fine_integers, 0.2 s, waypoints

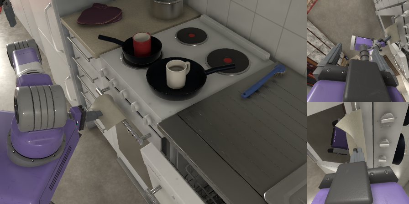R 405 -139 759, 67 -67 -32, 23 -22 95, 2. L 439 190 1152, 0 0 -100, 0 -100 0, 94. Camera -465 -574 1723, 71 16 -69, 20 -98 -2
40459,-13926,75905,17853,7394,5237,223,43945,19015,115218,-31415,-12,-3,9400

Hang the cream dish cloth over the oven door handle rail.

40388,-13834,74754,17451,7208,5384,366,43939,19019,115245,-31413,-4,-4,9400
